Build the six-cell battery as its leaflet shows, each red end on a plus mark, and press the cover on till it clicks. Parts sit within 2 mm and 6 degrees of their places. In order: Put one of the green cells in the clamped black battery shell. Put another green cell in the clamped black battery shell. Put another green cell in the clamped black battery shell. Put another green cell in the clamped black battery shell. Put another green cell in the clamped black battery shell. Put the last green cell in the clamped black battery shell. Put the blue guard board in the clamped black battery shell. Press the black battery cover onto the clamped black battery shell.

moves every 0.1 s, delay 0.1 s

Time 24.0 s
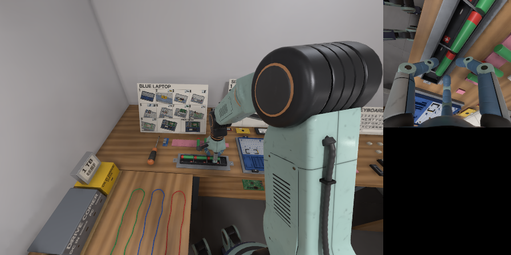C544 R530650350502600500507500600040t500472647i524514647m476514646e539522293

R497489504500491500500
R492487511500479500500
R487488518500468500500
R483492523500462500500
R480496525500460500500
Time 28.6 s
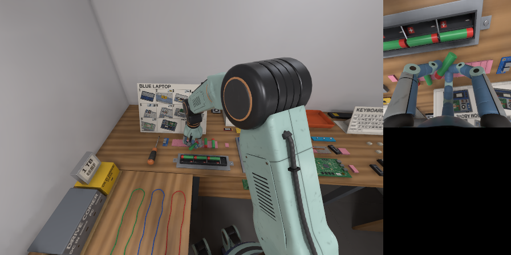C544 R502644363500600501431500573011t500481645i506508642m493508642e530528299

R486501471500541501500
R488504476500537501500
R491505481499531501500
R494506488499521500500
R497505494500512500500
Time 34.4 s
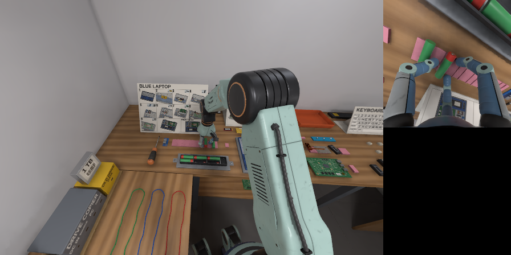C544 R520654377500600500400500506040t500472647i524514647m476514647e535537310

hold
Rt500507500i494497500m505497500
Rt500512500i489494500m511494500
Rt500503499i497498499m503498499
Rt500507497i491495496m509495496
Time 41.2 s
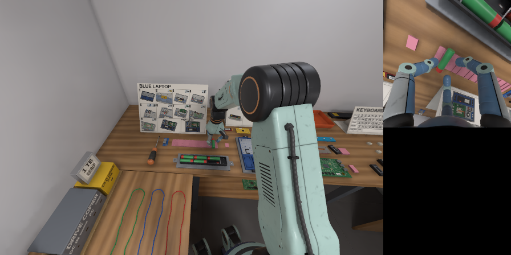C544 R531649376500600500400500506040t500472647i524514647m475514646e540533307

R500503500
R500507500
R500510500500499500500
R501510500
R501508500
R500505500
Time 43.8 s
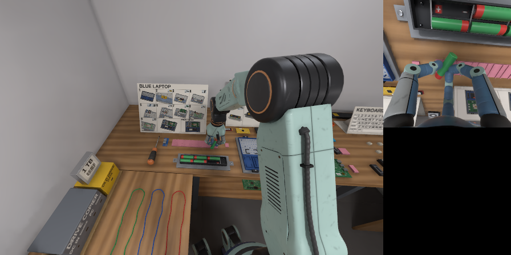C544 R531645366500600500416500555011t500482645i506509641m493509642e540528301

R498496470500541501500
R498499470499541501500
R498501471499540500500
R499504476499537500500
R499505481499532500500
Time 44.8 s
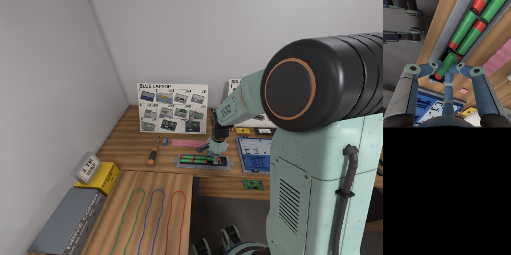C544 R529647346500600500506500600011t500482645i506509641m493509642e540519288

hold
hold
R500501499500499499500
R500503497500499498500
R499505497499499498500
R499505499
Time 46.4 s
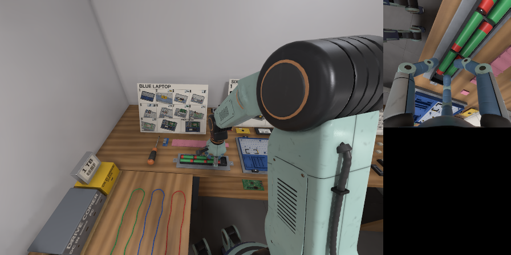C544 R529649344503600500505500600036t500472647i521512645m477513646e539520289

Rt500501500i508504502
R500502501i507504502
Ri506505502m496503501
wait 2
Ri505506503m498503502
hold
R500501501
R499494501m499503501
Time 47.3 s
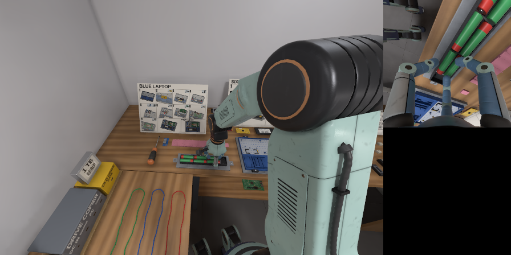C544 R529648345503600500505500600040t500473646i525512646m474514647e540520289

R496485500500498500500i505507502
R488475495500488500500i499501500m502499499
R479469491500478501500i496497498m502498499
R474473489500470501500m502498499
R472481489499464500500i497497499
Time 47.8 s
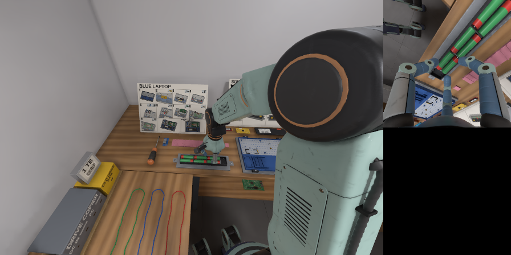C544 R524638343502600501487500599044t500473646i527517648m475515647e540516281

R472488489499462500500
R474493489499463501500
R475497490499463501500
R477500491499464501500
R482503493499469501500
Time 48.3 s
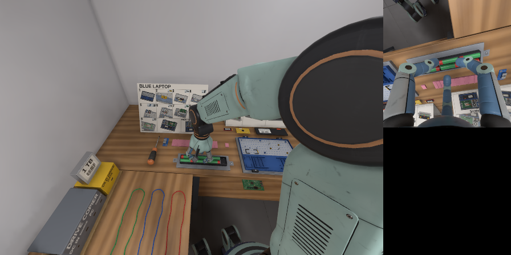C544 R510632336501600501426500568040t500473646i524514647m475515647e539514275

R488504495500477500500
R493504497500485500500
R497504499499491501500
R499503500500496501500
R500501500500499500500
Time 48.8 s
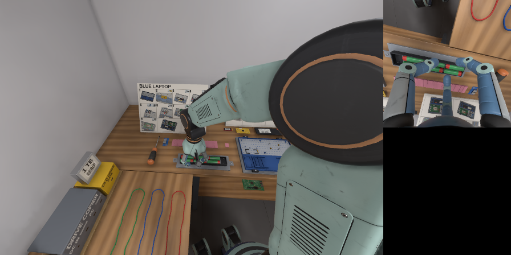C544 R504634334500600500406500534040t500473646i524514647m475515647e537515276

hold
hold
hold
R500496500e500496500
R500489501e500489500
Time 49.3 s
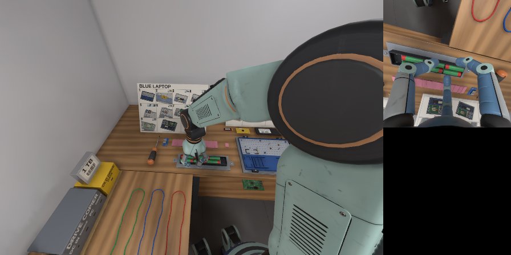C544 R504634334500600500406500533040t500473646i524514647m475515647e537515276

R500482501e500482500
R500476501e501478498
R499473501e501477497
R499476501501500500500e500477499
R500477501e500476500
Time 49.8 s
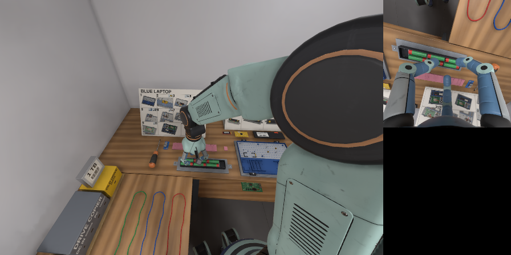C544 R503632335500600500406500533040t500473646i524514647m475515647e537515276

R500479501e499477502
R500480501e498477503
R500481500e498476503
R500481500e498476503
R500482500e497477504
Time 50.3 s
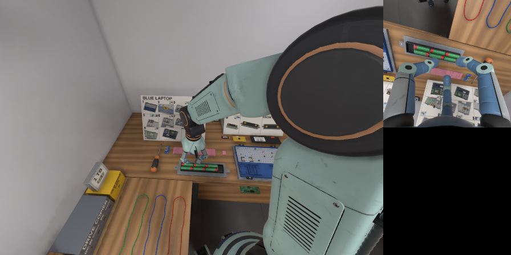C544 R503632336500600501406500533040t500473646i524514647m475515647e536515277

R500487499e496478507
R500496498499500500500e496486507
R501501497
R501502497
hold
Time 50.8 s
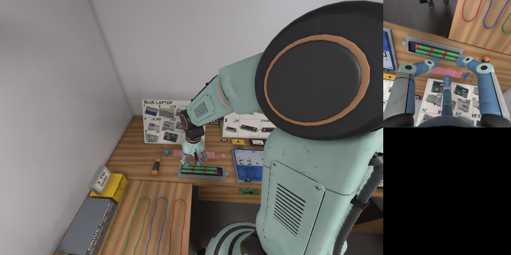C544 R503636335500600500406500533040t500473646i524514647m475514647e535513280

hold
hold
B503498496
B507492487
B513485475
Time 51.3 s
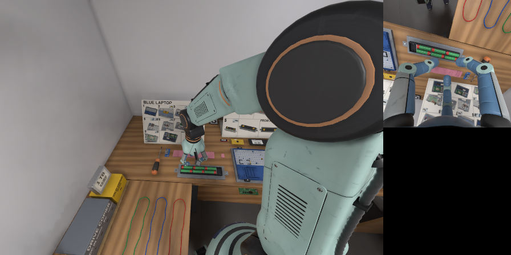C544 R503635336500600500406500533040t500473646i524514647m475514647e535513280

B519479465
B524473456
B527469449
B529466443
B530465441
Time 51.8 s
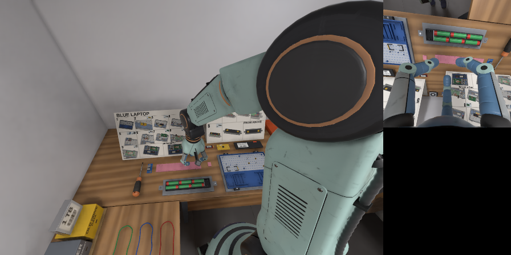C544 R503635336500600500406500533040t500473646i524514647m475514647e533513278

B529465442
B528467446
B525471452
B521476459
B516481468
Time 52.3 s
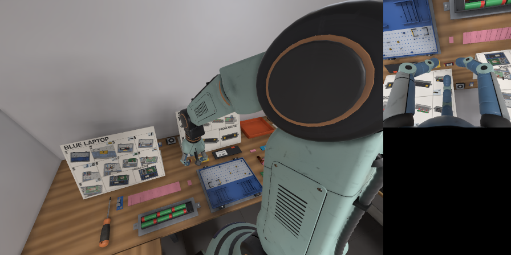C544 R503635335500600500406500533040t500473646i524514647m475514647e533513278

B510488480
B505495491
hold
hold
hold
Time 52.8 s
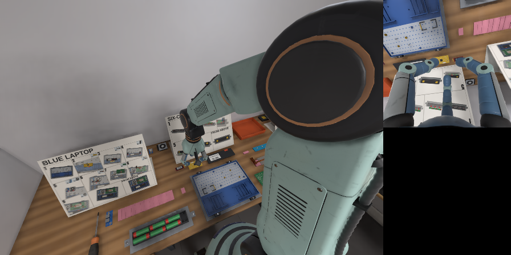C544 R503635336500600500406500533040t500473646i524514647m475514647e535513281

R501500501
hold
hold
hold
R494503503
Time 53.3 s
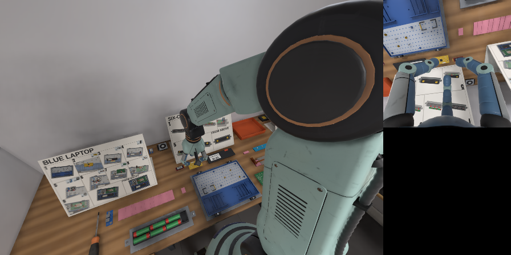C544 R503635336500600500406500533040t500473646i524514647m475514647e535513280

R487508508
R477515514500499499500
R468521519
R464524523500499500500
R463525524
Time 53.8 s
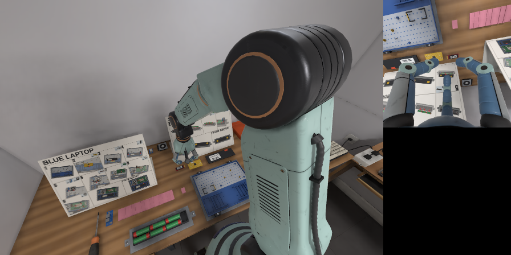C544 R491643342501600500405501532040t500473646i524514647m475514647e527518289

R463526525501499500500
R464527526501500500500
R465527527501501500500
R466526528501502500500
R467526530501503501500
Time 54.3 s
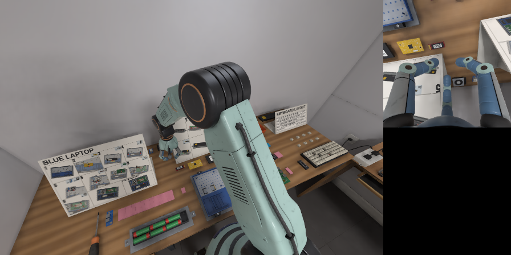C544 R472657356503600500405503532040t500473646i524514647m475514647e511533305

R469526531501505501500
R471526533500508501500
R474524534501510502500
R480519533501514502500
R486513530501517502500
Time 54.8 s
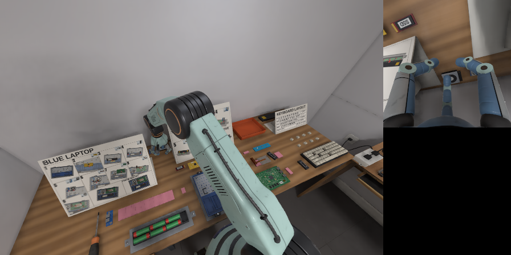C544 R456671374502600500411502545040t500473646i524514647m475514647e500555318

R491507525502518502500
R495502519502517503500
R497498513501517503500
R497495509501518503500
R495494506501518503500
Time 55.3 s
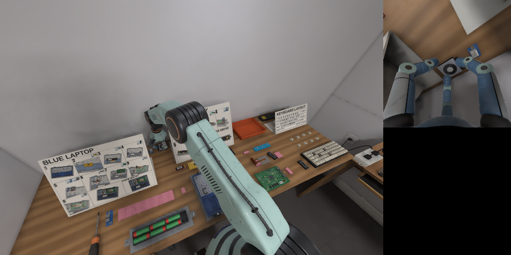C544 R451673384498600501431498572040t500473646i524514647m475514647e498566324

R492495503501517503500
R487498500501517503500
R482501498501516503500
R478506497501513502500
R477510497501510502500
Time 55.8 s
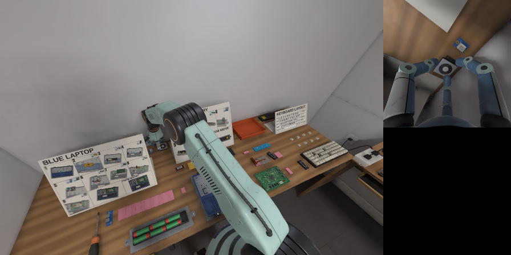C544 R444672385494600504457494590040t500473646i524514647m475514647e496567323

R482510497500506502500
R486509497500503501500
R491506499501502501500
R494504500
R497501500
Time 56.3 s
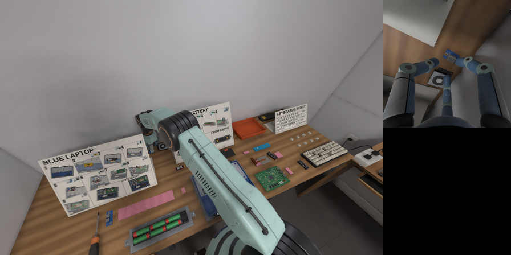C544 R436677384493600506465492594040t500473646i524514647m475514647e492574322

hold
hold
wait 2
R498503501t500502500i497498499m503498499
R496506502t500506498i492495497m508495497
R495509502t500501499i498499499m502499499
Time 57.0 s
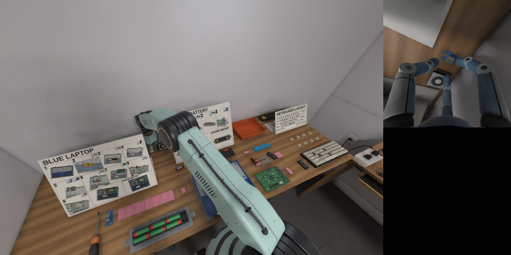C544 R435677384492600506465492593039t500473646i524514647m476514647e491575322

R495512502t500504498i494497498m505497498
R496513502t500499501i501500501m499500501
R499512501t500504500i495497499m505497499
R500509500t500507498i491495496m509495496
R500506500t500498501i502501501m498501501
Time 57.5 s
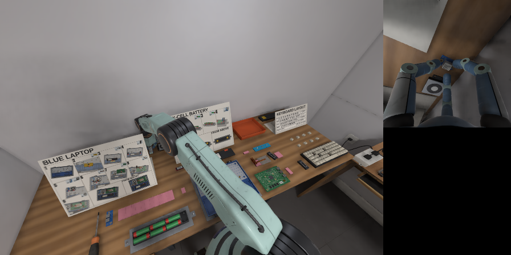C544 R434683385493600506465492593028t500477646i518510645m481511645e490581323

R500503500t500497502m495503503
R500501500i507505504m493504504
Ri503502502m497502502
Rt500505500i497498500m504498500
Ri495497500
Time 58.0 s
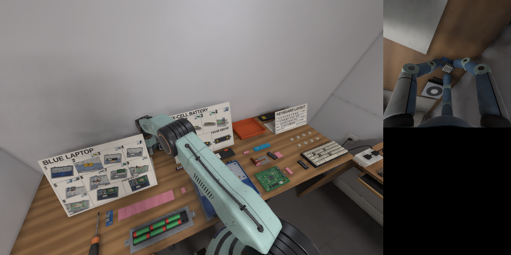C544 R434685385492600506465492593031t500477647i520512647m479512647e489582323

Rt500505500m505497500
Rt500505500i496498500m505497500
Rt500505500i495497500m505497500
Rt500505500i495497500m505497500
Rt500502499i497498498m504498498
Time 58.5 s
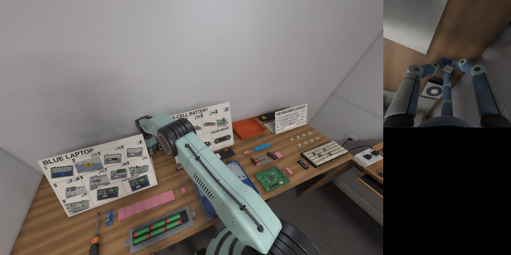C544 R434685385492600506465492593017t500485647i515509647m485508647e489582323

Rt500505497i492496495m509495495
Rt500510495i487493492m514492492
Rt500511494i486493492m514492492
Rm514493492
hold
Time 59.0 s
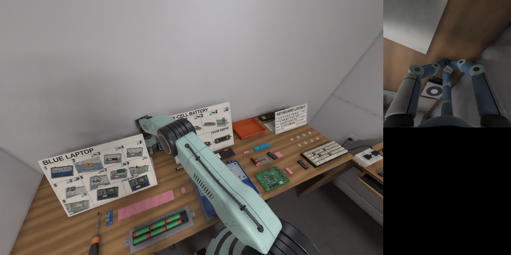C544 R434685385492600506465492593014t500486647i513507646m486507647e489582323

hold
R501498500i488494494
R503494499
R507488499
R510483499500499499500
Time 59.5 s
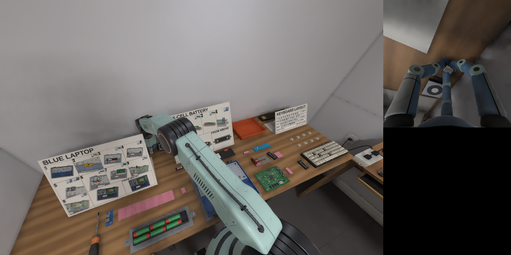C544 R434684385492600506465492593014t500486646i513507646m486507647e490581323

R513480499500497498500
R515481500500494497500
R518484502500490496500
R520488504500486495500
R518493503500484494500
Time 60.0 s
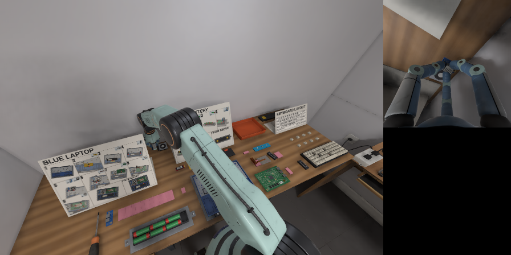C544 R442674385496600506456493590014t500486646i513507646m486507647e494570322

R515498501500483494500
R513501498500483494500
R513503495499483494500
R513504491499482494500
R514503486499482495500
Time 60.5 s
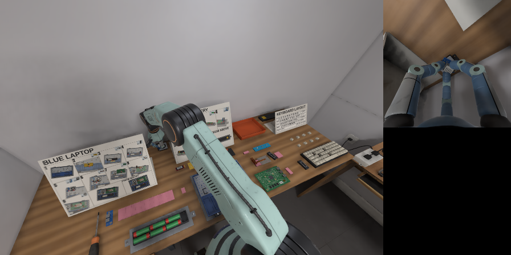C544 R450673385504600505430499571014t500486646i513507646m486507647e495567322

R516502477499483495500t500507497i487496494m515495492
R518500469499484496500
R519497460499487497500
R520495454499491498500
R519494452
